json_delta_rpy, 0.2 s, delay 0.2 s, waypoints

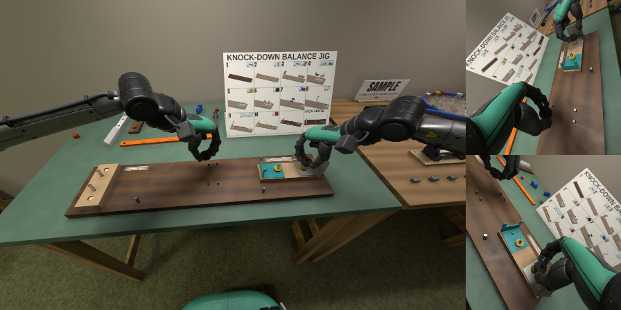R 448 -252 84, 1 -1 -100, 89 45 0, 22, tips 15 28 124, 24 65 125, 6 65 125, -10 43 56, -22 42 51. L 472 34 107, 0 1 -100, -64 77 1, 22, tips 15 -28 124, 24 -64 125, 6 -66 125, -10 -43 56, -22 -42 51. Base. Head -5 38. Camera 146 -8 434, 69 -7 -72, -9 -100 1

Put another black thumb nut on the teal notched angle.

{"right": {"position": {"x": 0.0, "y": 0.0, "z": -4.0}, "rotation": {"roll": 0.0, "pitch": -0.1, "yaw": -0.4}, "grip": 0.08, "thumb": {"thumb_x": 0.6, "thumb_y": 11.9, "thumb_z": -3.0}, "index": {"index_x": -1.1, "index_y": -6.0, "index_z": -1.8}, "middle": {"middle_x": 0.0, "middle_y": -4.1, "middle_z": -1.1}, "ring": {"ring_x": -0.1, "ring_y": -0.5, "ring_z": 1.2}, "little": {"little_x": 0.5, "little_y": 0.2, "little_z": 0.3}}, "left": {"position": {"x": -0.8, "y": 0.4, "z": -0.2}, "rotation": {"roll": -0.4, "pitch": -0.4, "yaw": 0.2}, "grip": 0.08, "thumb": {"thumb_x": 0.0, "thumb_y": -2.9, "thumb_z": -0.7}, "index": {"index_x": -0.7, "index_y": 0.8, "index_z": 0.4}, "middle": {"middle_x": 0.0, "middle_y": 2.7, "middle_z": -0.7}, "ring": {"ring_x": 0.1, "ring_y": 2.1, "ring_z": 4.1}, "little": {"little_x": 0.4, "little_y": 2.2, "little_z": 4.7}}, "base": {"forward": 0.0, "left": 0.3, "turn_left": 0.0}}
